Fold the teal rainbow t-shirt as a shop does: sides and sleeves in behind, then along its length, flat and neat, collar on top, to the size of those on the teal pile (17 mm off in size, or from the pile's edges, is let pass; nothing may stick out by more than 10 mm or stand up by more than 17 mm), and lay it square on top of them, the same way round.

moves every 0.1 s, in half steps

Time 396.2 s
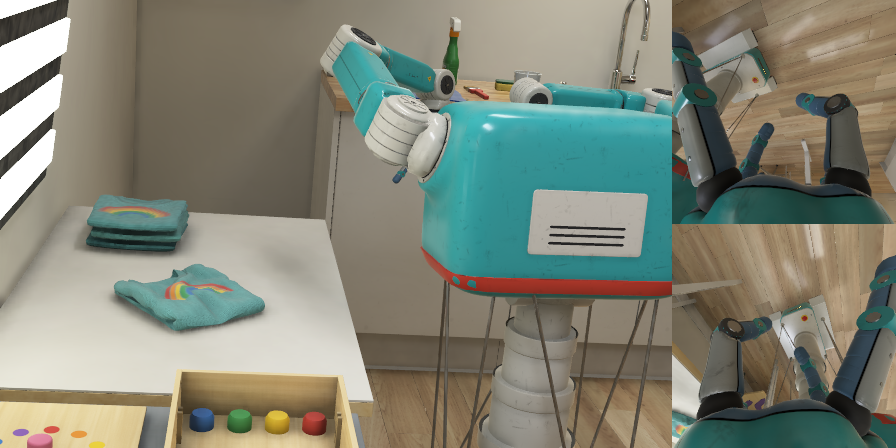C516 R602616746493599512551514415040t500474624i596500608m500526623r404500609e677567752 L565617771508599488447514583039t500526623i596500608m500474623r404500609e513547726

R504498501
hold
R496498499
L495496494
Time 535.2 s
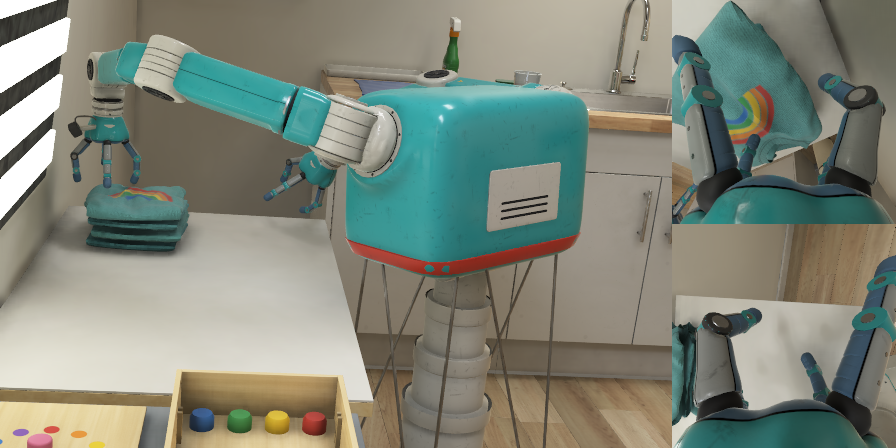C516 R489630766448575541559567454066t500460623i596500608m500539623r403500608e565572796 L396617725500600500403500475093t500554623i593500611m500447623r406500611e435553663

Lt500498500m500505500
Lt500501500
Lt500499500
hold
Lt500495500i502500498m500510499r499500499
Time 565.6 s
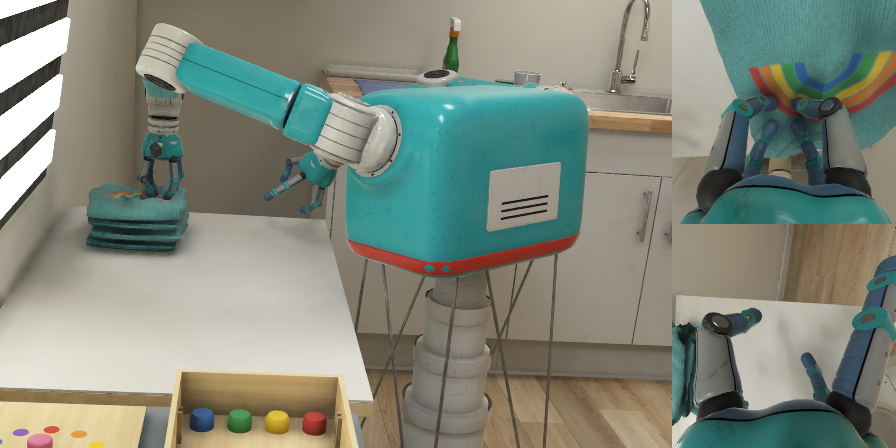C516 R489630766448574541559567454066t500460623i596500608m500539623r403500608e565572796 L423624731500600500431500428026t500520623i519500623m500481623r480500624e436548663

L506504500
L504504499i502500500m500499500
hold
L503502499
hold
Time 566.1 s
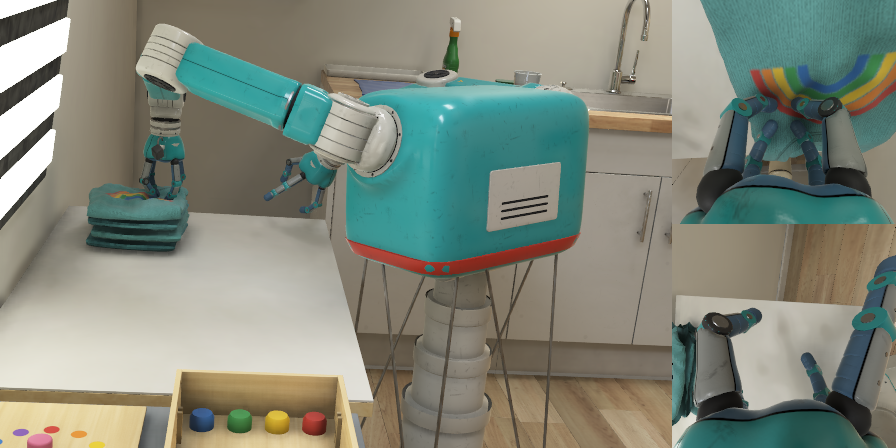C516 R489630766448574541559567454066t500460623i596500608m500539623r403500608e565572796 L424625731500600500431500428026t500520623i519500623m500481623r480500623e436548663

Lm500498500
Li503500501
Lm500498501r499500501
L503498499
L503486499
L503472499
L503466499
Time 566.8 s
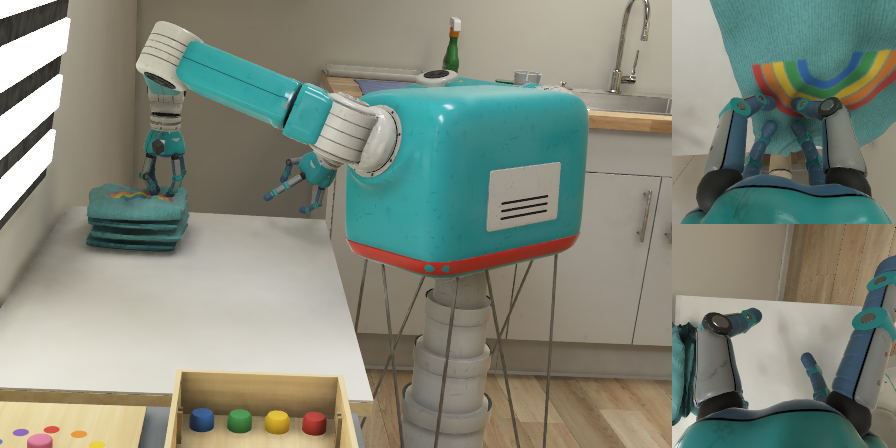C516 R489630766448575541559567454066t500460623i596500608m500539623r403500608e565572796 L424623731500600500430500428027t500520623i521500623m500479623r479500623e436547663

L498464499502504501500i500500501m500501500r501500500
L492468500502510501500i499500500
L484474497500514500500
L476478497498514499500
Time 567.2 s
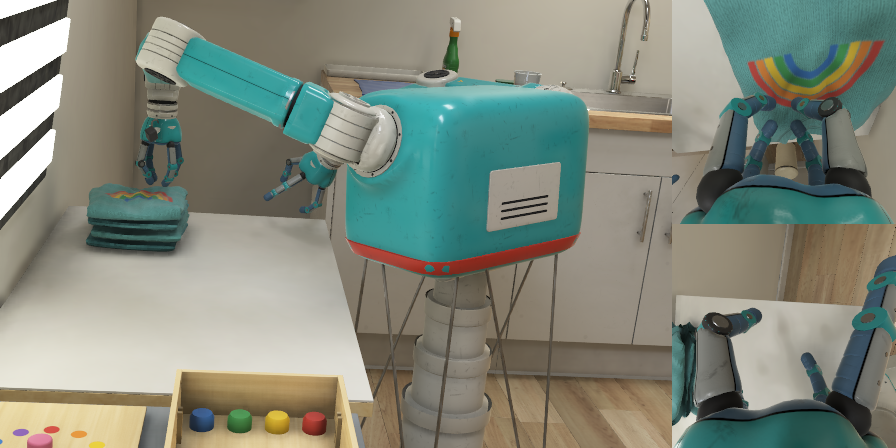C516 R489630766448574541559567454066t500460623i596500608m500539623r403500608e565572796 L421616731500600500425500434026t500520623i521500624m500480623r480500623e436545662

L470482497500514500500
L464486495500514500500
L462490494500512500500
L464492495500510500500
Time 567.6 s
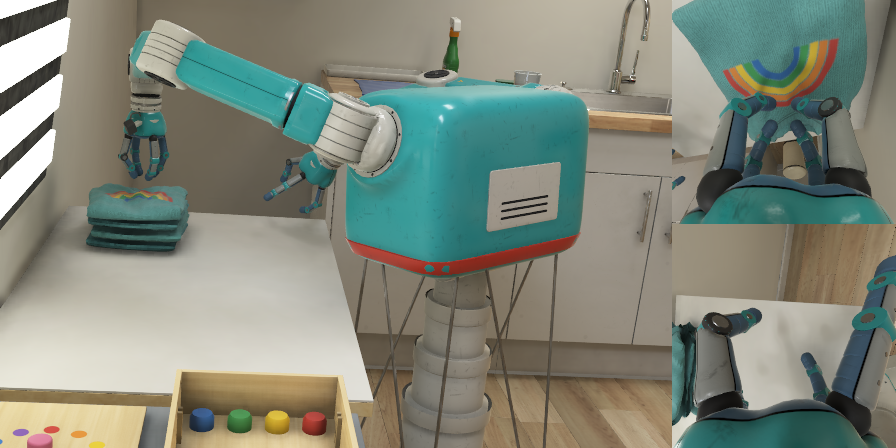C516 R489630766448574541559567454066t500460623i596500608m500539623r403500608e565572796 L413614730500600500419500441026t500520623i521500623m500480623r480500623e436546662

L470494497500508500500
L482496497
hold
hold
hold
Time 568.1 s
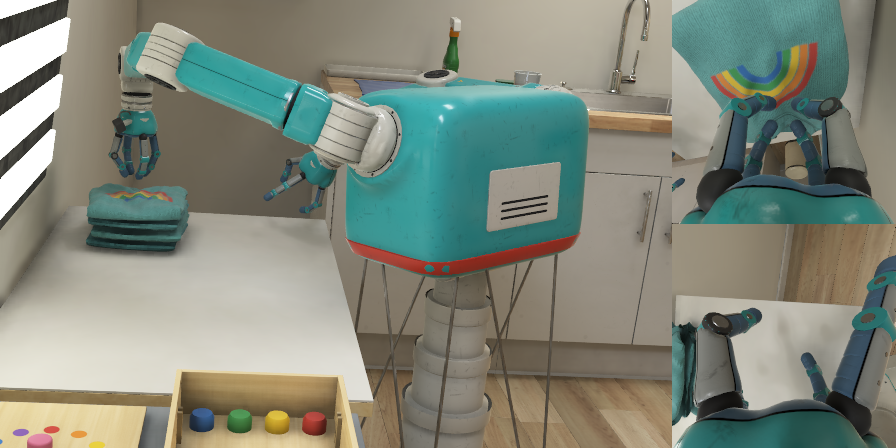C516 R489630766448574541559567454066t500460623i596500608m500539623r403500608e565572796 L410613730500600500417500444026t500520623i521500623m500480623r480500623e436548663

L485502493500494500500
L471506487500488500500
L465506485500488500500
L463506484499488502500
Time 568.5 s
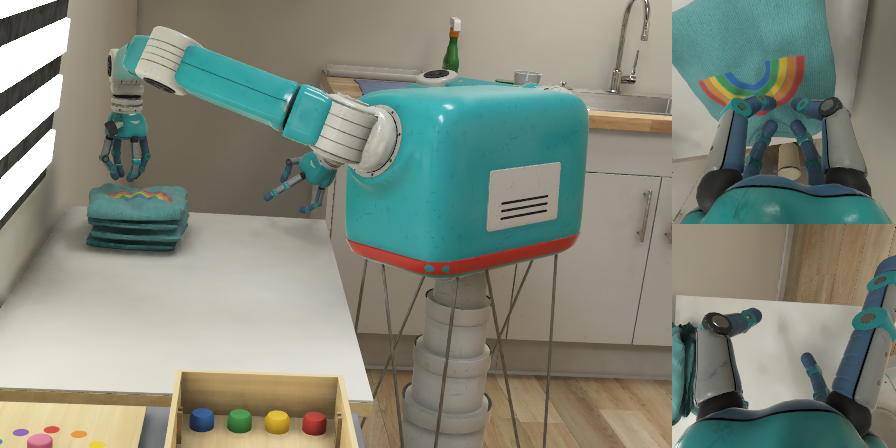C516 R489630766448575541559567454066t500460623i596500608m500539623r403500608e565572796 L405615728500600500421500439026t500520623i521500623m500480623r480500623e435549663

L466506483499486502500
L464508482500486500500
L463506484502486501500
L467508485502488501500
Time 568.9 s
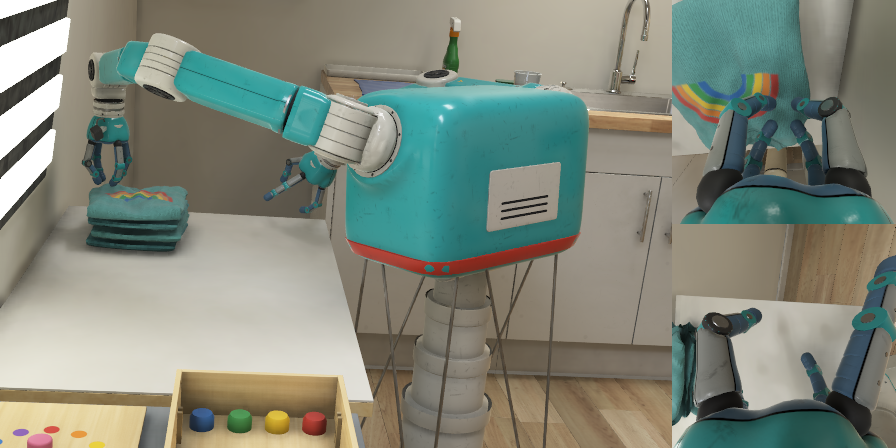C516 R489630766448575541559567454066t500460623i596500608m500539623r403500608e565572796 L396617725500600500428500430026t500520623i521500623m500480623r480500623e435552664

L480518490500492500500
L495526496
L503526499
L503518499
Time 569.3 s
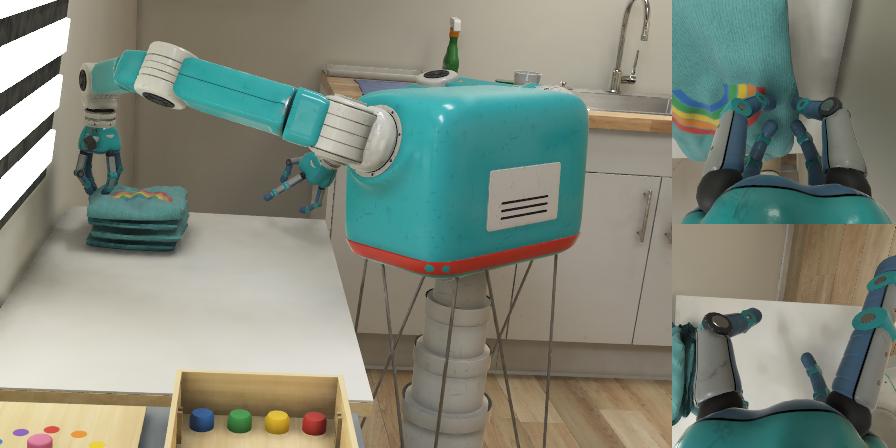C516 R489630766448575541559567454066t500460623i596500608m500539623r403500608e565572796 L393622724500600500431500428026t500520623i521500623m500480623r480500623e434556665

L503512499
L503508499e501500503
L504506499i499500500e501496503
L504502499
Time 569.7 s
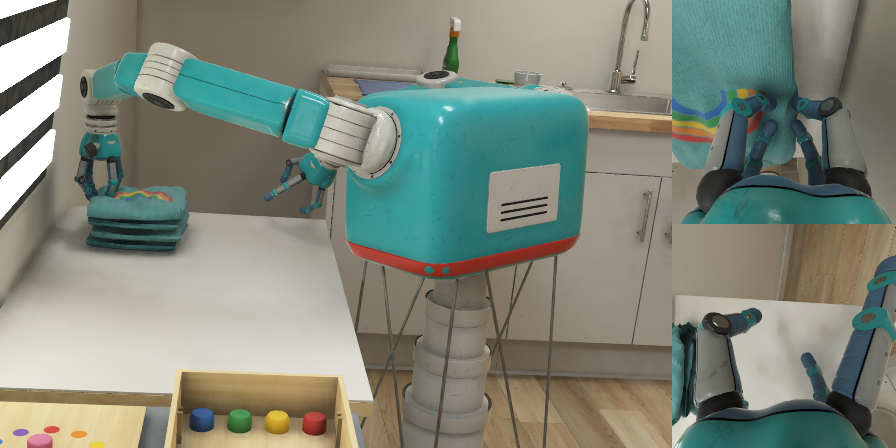C516 R489630766448575541559567454066t500460623i596500608m500539623r403500608e565572796 L394625724500600500431500428026t500520623i520500623m500481623r480500623e435556665

L504502499
L504506499m500499500
hold
hold
L501502498i501500500
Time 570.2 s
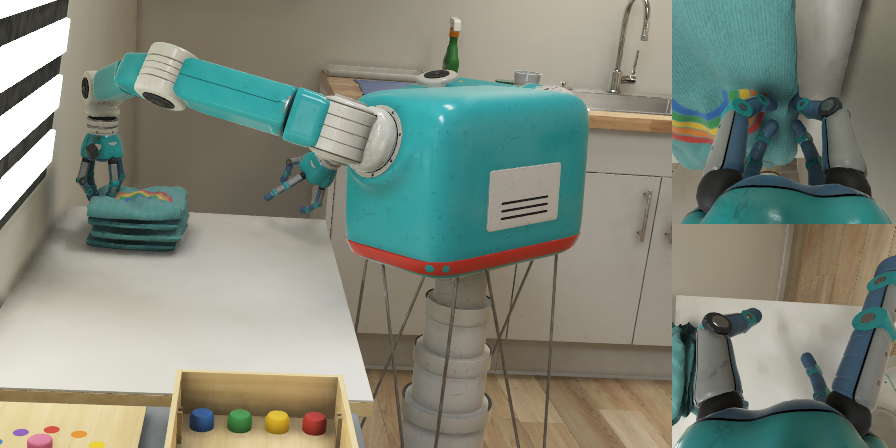C516 R489630766448574541559567454066t500460623i596500608m500539623r403500608e565572796 L394626724500600500431500428025t500520623i519500623m500481623r480500623e435556665

Lm500498501
L503502499
Lm500497501
hold
Li502500501
Lm500497501
Lr499500499
hold
Li502500501m500497502
Lm500496502
hold
Lr500500501
Li503500501
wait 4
Li503500502r501500500
hold
hold
L503482499m500496501
L503464499
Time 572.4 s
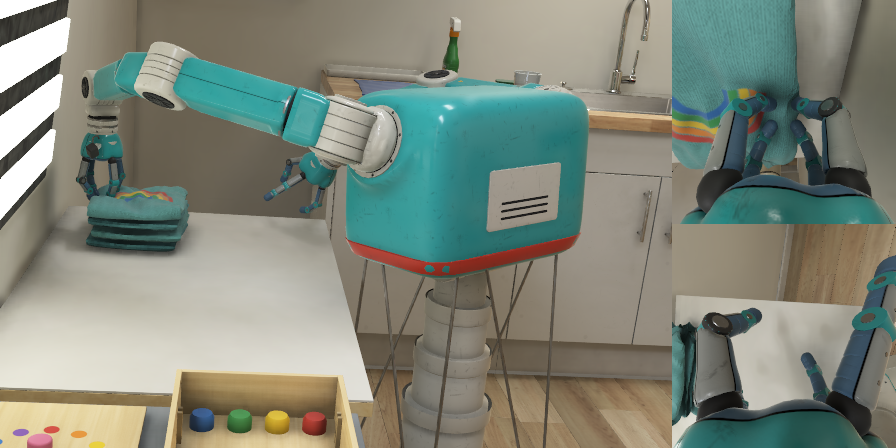C516 R489630766448575541559567454066t500460623i596500608m500539623r403500608e565572796 L394624724500600500431500428027t500520623i520500624m500479624r481500623e435555665

L501460498
L501464496i499500499m500501500r499500500
L502470488m500503499
L503476476i498500499
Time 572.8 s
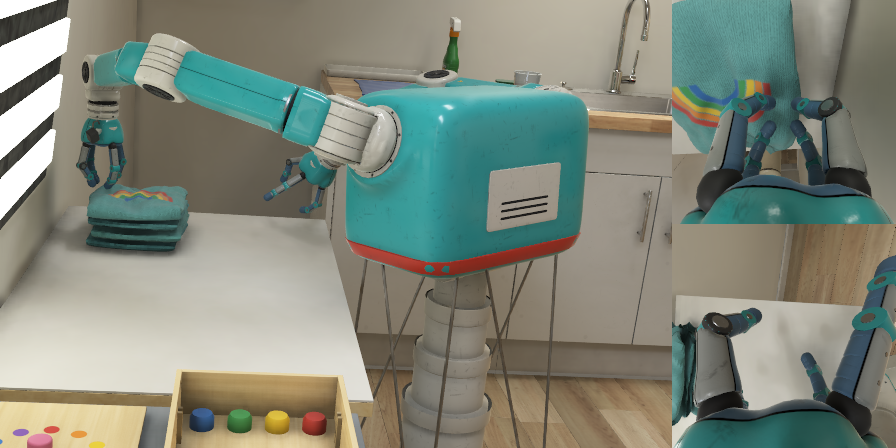C516 R489630766448575541559567454066t500460623i596500608m500539623r403500608e565572796 L394618723500600500431500428029t500520623i521500624m500478624r480500623e435552663

L503486465
L503494463
L505504464
L504512466
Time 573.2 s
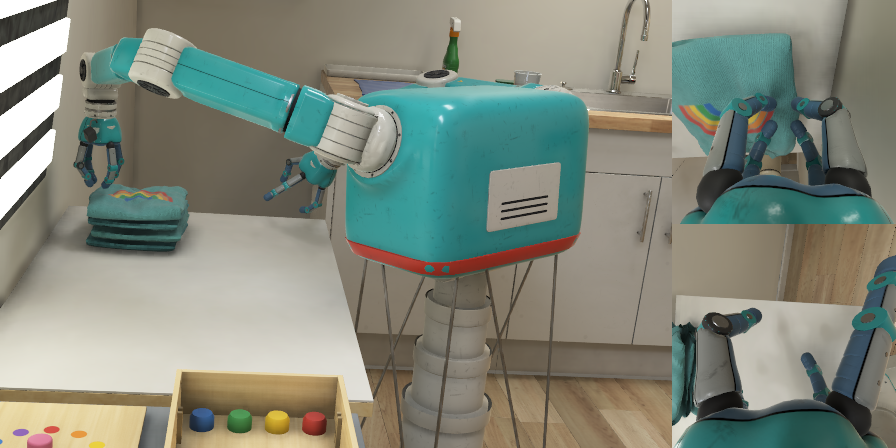C516 R489630766448574541559567454066t500460623i596500608m500539623r403500608e565572796 L395616715500600500431500428026t500520623i520500623m500480623r480500623e434549655

L503522478
L500530492
L501528498
L502520501
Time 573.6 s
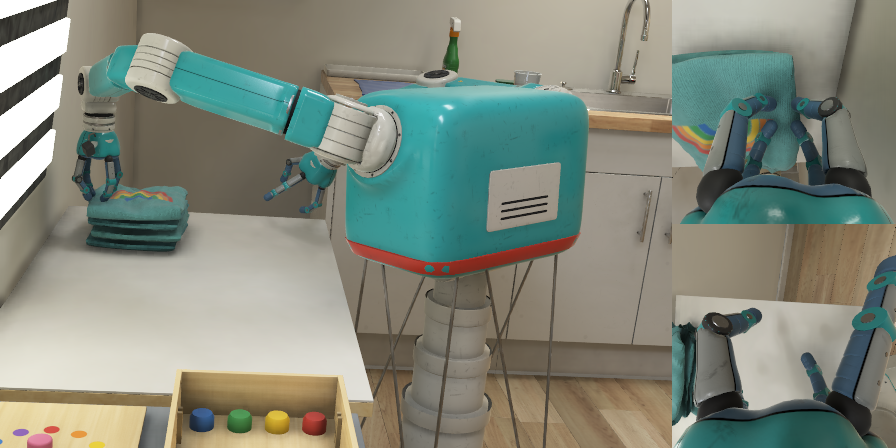C516 R489630766448575541559567454066t500460623i596500608m500539623r403500608e565572796 L395622713500600500431500428026t500520623i520500623m500480623r480500623e433552653

L503512499
L503508499
L503506499
L504504499
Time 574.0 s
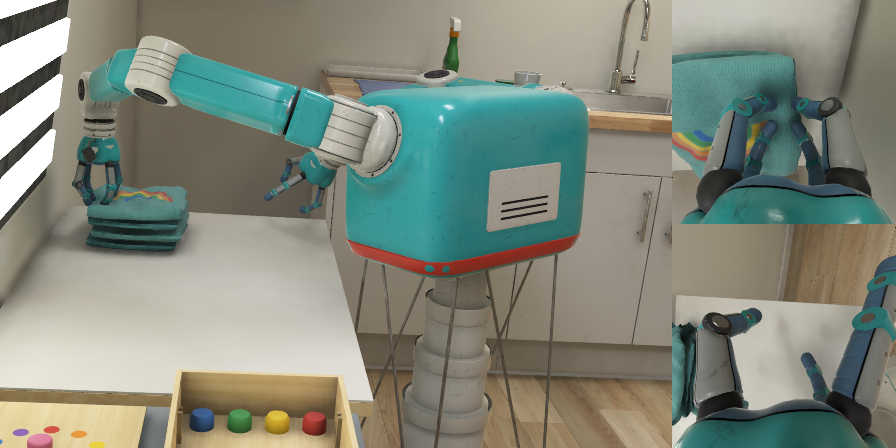C516 R489630766448574541559567454066t500460623i596500608m500539623r403500608e565572796 L395625713500600500431500428026t500520623i520500623m500481623r480500623e433552653

L503504499m500499501
L503506499
Lm500498501
L503506499i501500500
hold
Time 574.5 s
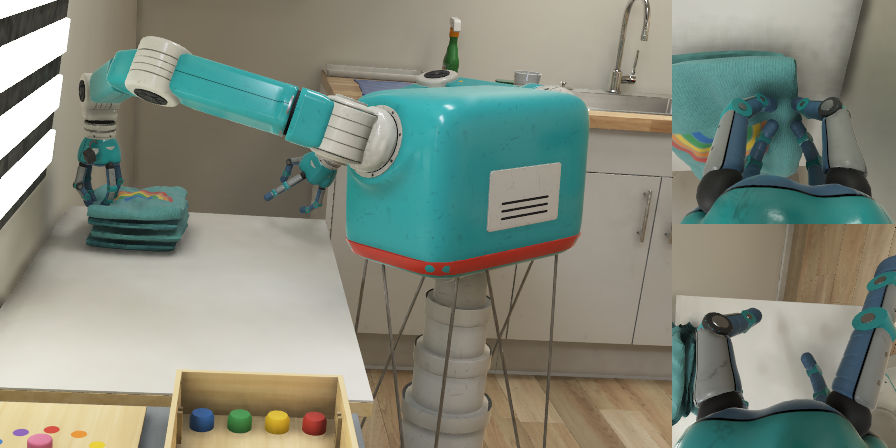C516 R489630766448574541559567454066t500460623i596500608m500539623r403500608e565572796 L395625713500600500431500428025t500520623i519500623m500482622r480500623e433553653

Lm500497502
hold
Li502500501m500496502
hold
Lr500500501
hold
Li502500502m500495502
hold
hold
Lm500495502
hold
Lr499500500
Li503500501m500495502
Lm500494502r499500499
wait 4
Lr499500501
hold
L503494499r500500501
L503480499
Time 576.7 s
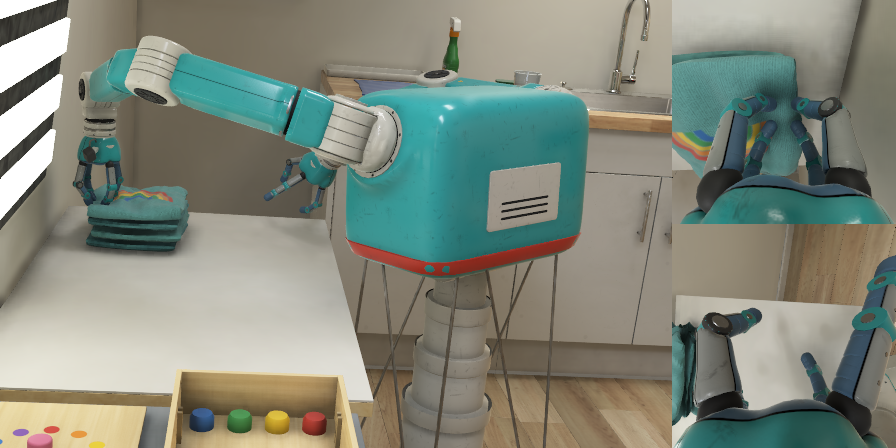C516 R489630766448575541559567454066t500460623i596500608m500539623r403500608e565572796 L395624713500600500431500428028t500520623i520500623m500478624r480500623e433552653

L502470501i503500501
L502466501500502500500
L500468506500504500500i499500500m500502499
L499474516500508500500i498500499m500504499
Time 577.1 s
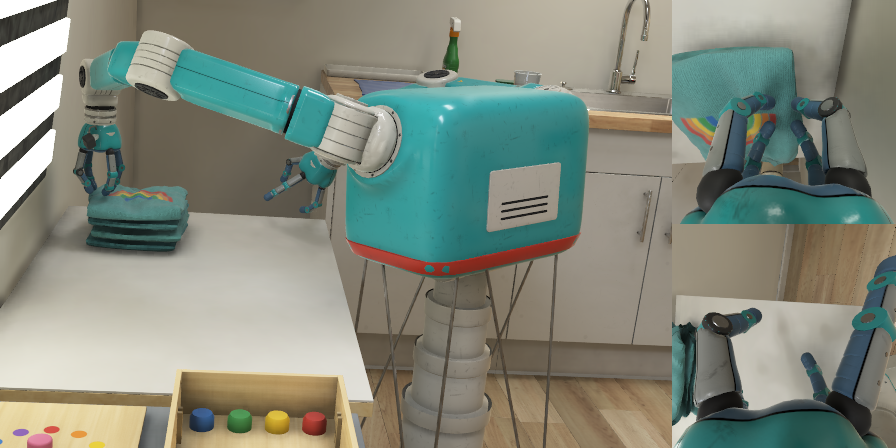C516 R489630766448574541559567454066t500460623i596500608m500539623r403500608e565572796 L395618714500600500429500430030t500520623i522500624m500477624r480500624e433550653

L500478527500508500500m500504499
L499480537500508500500m500503499
L499484544499508502500
L498488547499508502500
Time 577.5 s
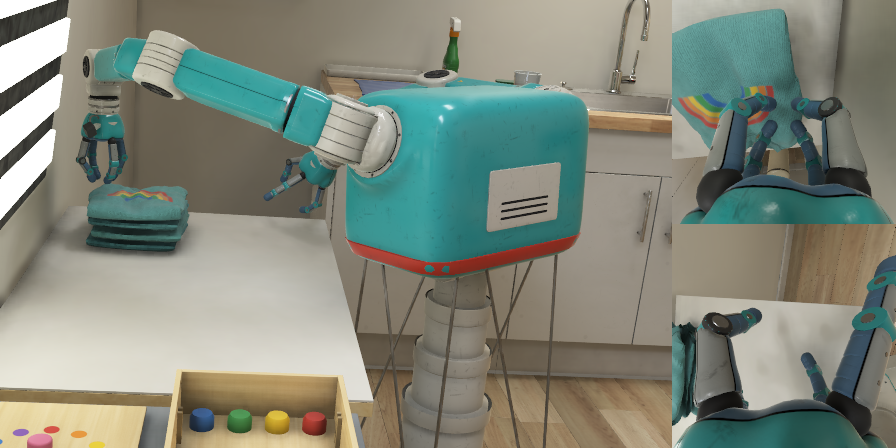C516 R489630766448574541559567454066t500460623i596500608m500539623r403500608e565572796 L395615723500600500425500434026t500520623i520500623m500480623r480500624e435551661

L498492546500506500500
L498496541502504501500
L498496527502504501500
L501496509500502500500
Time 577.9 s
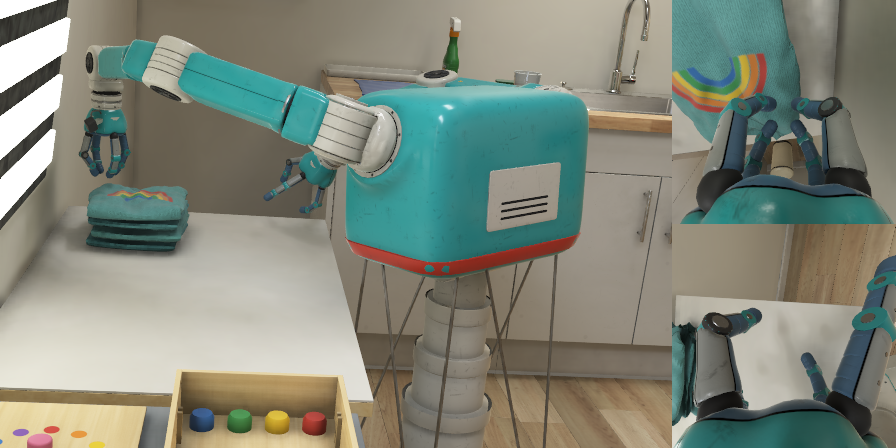C516 R489630766448575541559567454066t500460623i596500608m500539623r403500608e565572796 L395614730500600500422500437026t500520623i520500623m500480623r480500624e437554671

hold
hold
L511496497
L524496497
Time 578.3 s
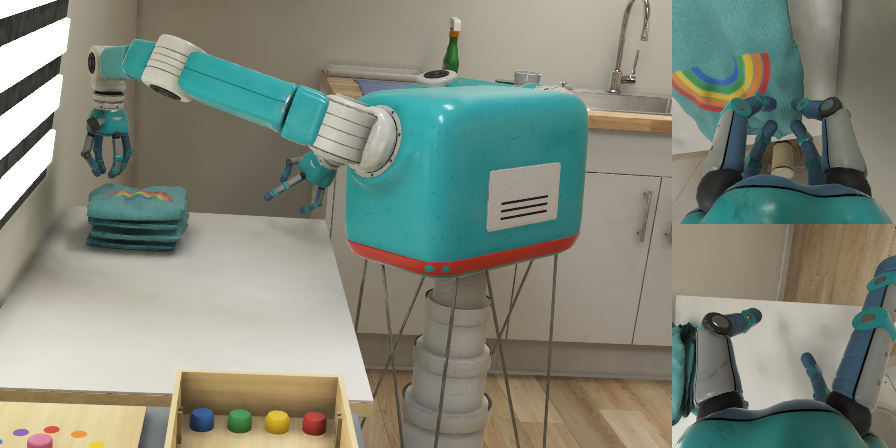C516 R489630766448575541559567454066t500460623i596500608m500539623r403500608e565572796 L396614730500600500422500437026t500520623i520500623m500480623r480500624e437553671

L532494498
L539494497
L543494497
L547494498
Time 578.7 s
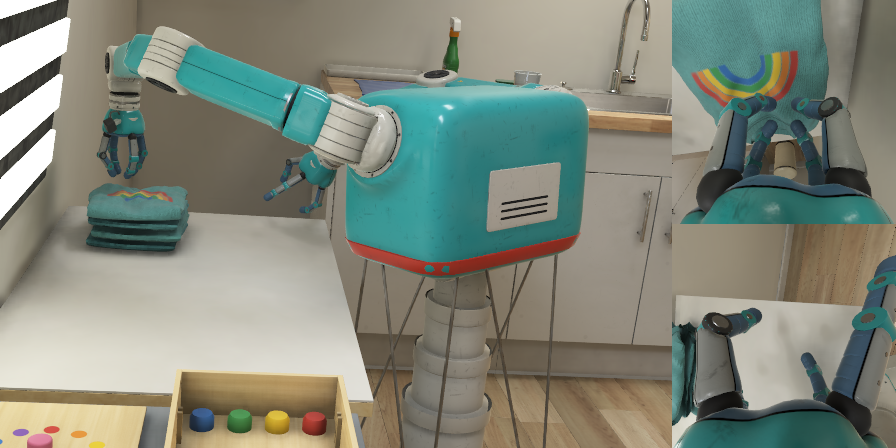C516 R489630766448575541559567454066t500460623i596500608m500539623r403500608e565572796 L405614730500600500423500437026t500520623i520500623m500480623r480500624e436549666

L551492497e502476480
L553492498
L556492496
L556494496
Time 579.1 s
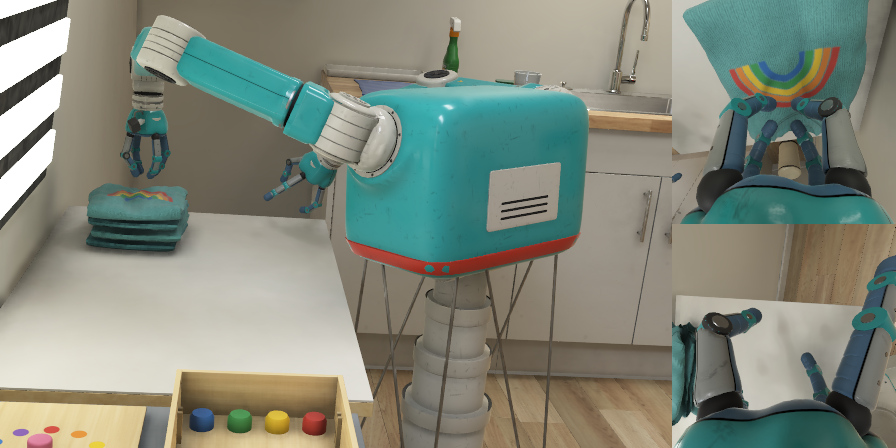C516 R489630766448575541559567454066t500460623i596500608m500539623r403500608e565572796 L416613729500600500423500437026t500520623i520500623m500480623r480500624e436545661

L556492496
L554494496
L551494497
L549494498
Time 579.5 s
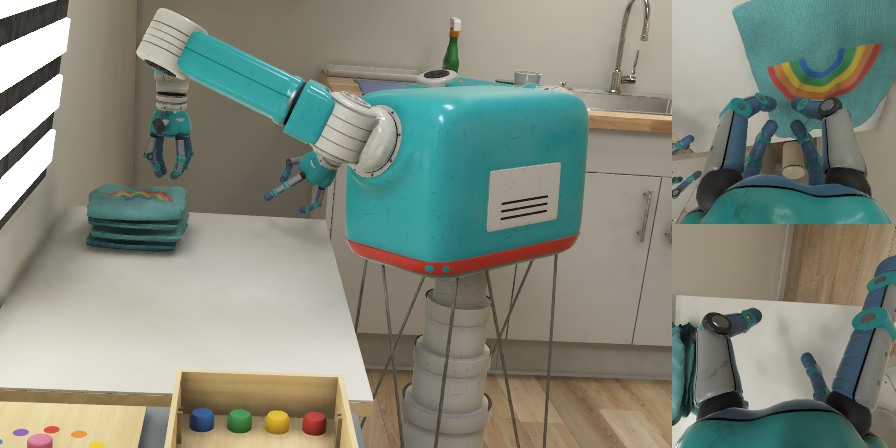C516 R489630766448575541559567454066t500460623i596500608m500539623r403500608e565572796 L428612729500600500423500437026t500520623i520500623m500480623r480500624e437542659

L544492499
L539492497
L534494498
L528496496
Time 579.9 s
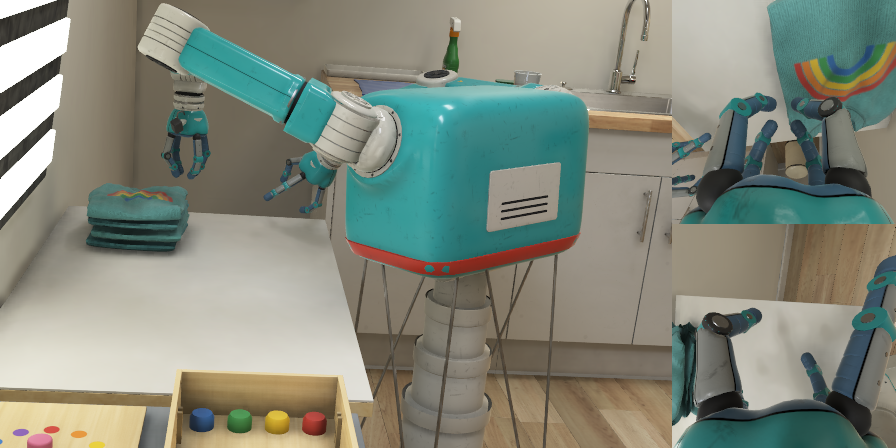C516 R489630766448575541559567454066t500460623i596500608m500539623r403500608e565572796 L436611728500600500423500437026t500520623i520500623m500480623r480500624e438540658

L518496497
hold
hold
hold
L494498498502502501500t500503500i502500500m500498500r498500500
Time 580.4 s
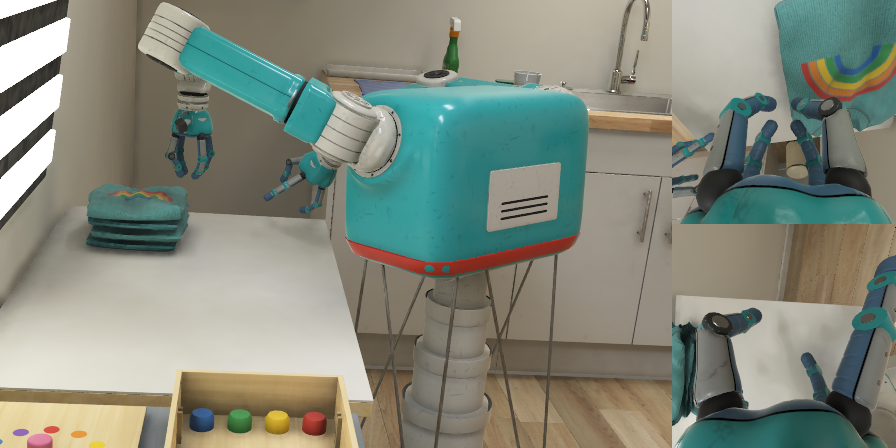C516 R489630766448575541559567454066t500460623i596500608m500539623r403500608e565572796 L437611728500600500422500437026t500520623i520500623m500480623r480500624e438539658

L490498497502506501500t500504500i504500500m500496500r496500500
L489496496500506500500t500505500i505500500m500495500r495500500
L489496496500506500500
L489498496500506500500t500504500i504500500m500495500r496500500
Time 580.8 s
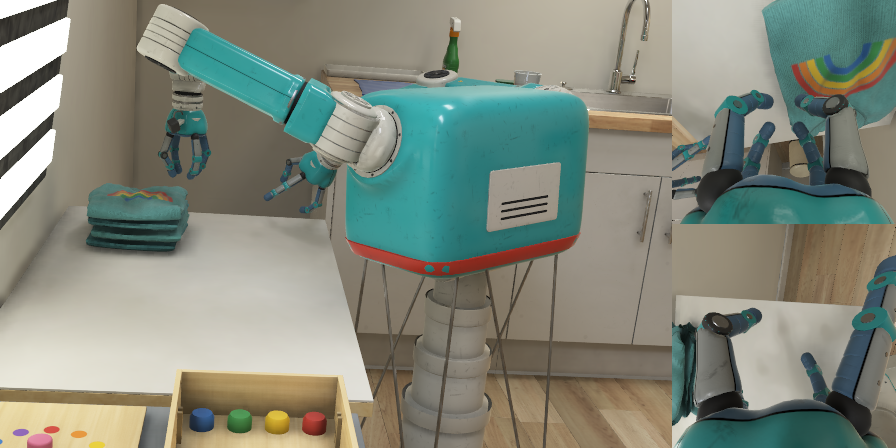C516 R489630766448575541559567454066t500460623i596500608m500539623r403500608e565572796 L434611728500600500420500441036t500525623i525500623m500475623r475500624e437540657

L487498496500506500500t500503500i504500500r496500500
L489498496500506500500t500504500i505500500m500495500r495500500
L489498496500506500500t500503500
L489496496500506500500t500505500i505500500m500495500r495500500
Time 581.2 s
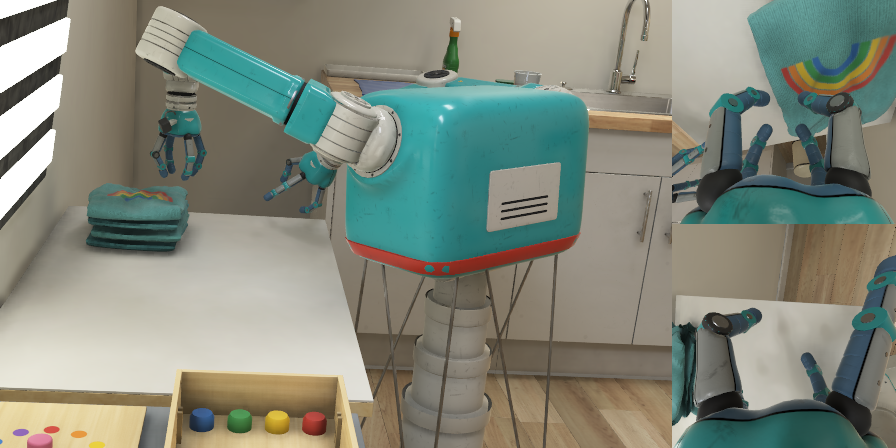C516 R489630766448575541559567454066t500460623i596500608m500539623r403500608e565572796 L431611727500600500417500444046t500530623i530500623m500470623r470500624e437541657

L489496496500506500500
L489498496500506500500t500505500i505500500m500495500r495500500
L489498496500506500500
L489498496500506500500t500505500i505500500m500495500r495500500
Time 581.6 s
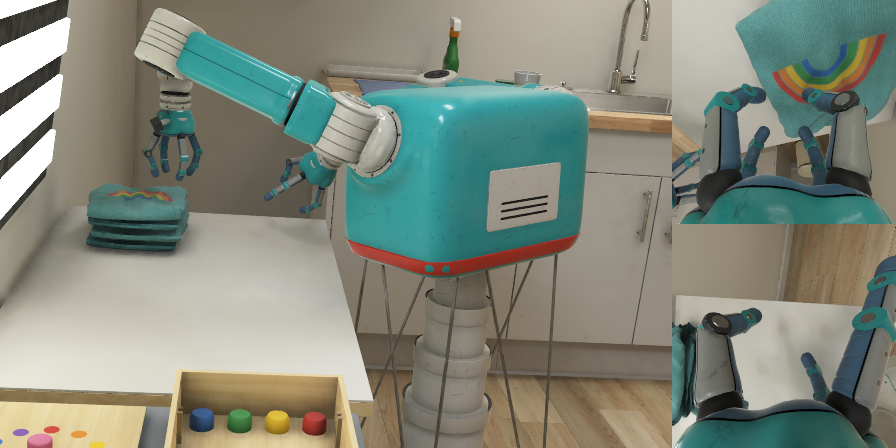C516 R489630766448575541559567454066t500460623i596500608m500539623r403500608e565572796 L429611727500600500415500448055t500535623i534500623m500466623r466500624e437541656

L489496496500506500500t500503500
L489496496500506500500t500505500i505500500m500495500r495500500
L489498496500506500500t500503500
L489498496499506502500t500505500i505500500m500495500r495500500
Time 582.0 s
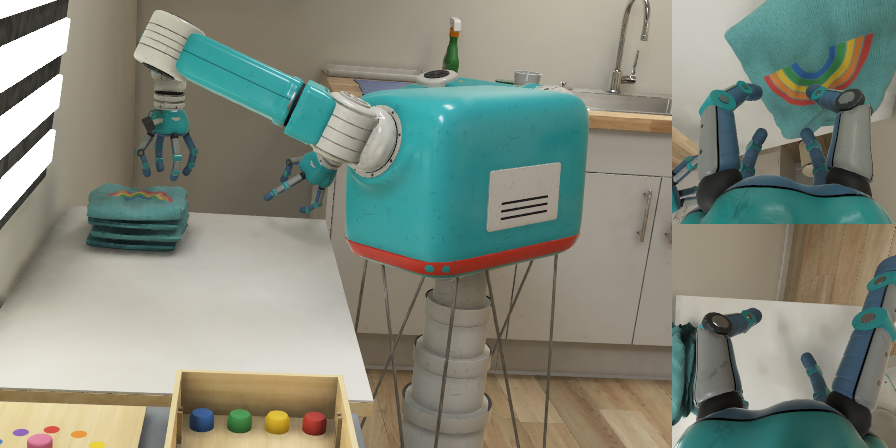C516 R489630766448574541559567454066t500460623i596500608m500539623r403500608e565572796 L426611726500600500412500452065t500540623i539500623m500461623r461500624e436542656

L489498496499504502500
L489498496500504500500t500505500i506500500m500494500r494500500
L491498495500506500500i504500500m500496500r496500500
L491496495500506500500t500505500i506500500m500494500r494500500
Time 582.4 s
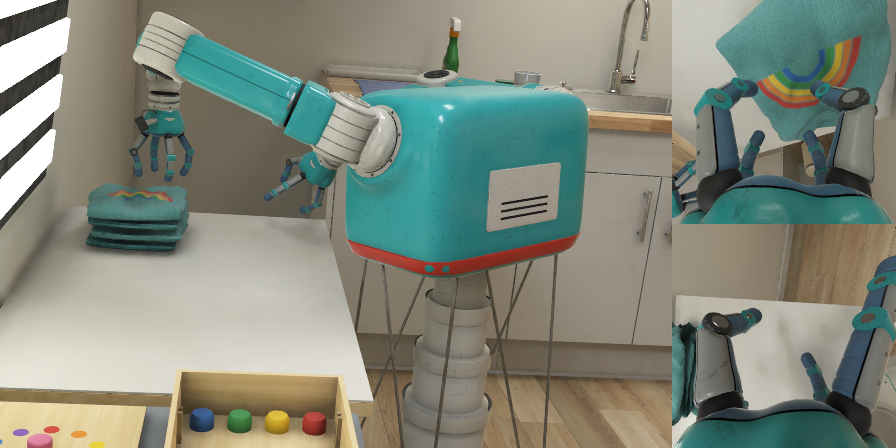C516 R489630766448575541559567454066t500460623i596500608m500539623r403500608e565572796 L423611726500600500410500456076t500545623i545500623m500455623r455500624e436543656

L489496496500506500500i504500500m500496500
L489498496502506501500t500505500i505500500m500495500r495500500
L489498496502506501500i504500500m500496500
L489498496500506500500t500505500i505500500m500495500r495500500
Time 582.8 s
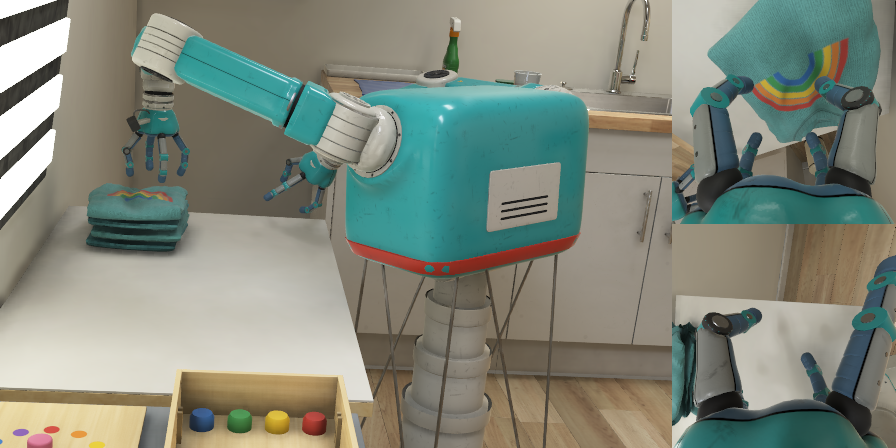C516 R489630766448575541559567454066t500460623i596500608m500539623r403500608e565572796 L421611725500600500409500460086t500550623i549500623m500451623r451500624e436543655

L490498497500506500500i504500500m500496500
L490500497500506500500t500505500i505500500m500494500r494500500
L489500495500506500500m500496500
L491500495500506500500t500505500i506500500m500495500r494500500
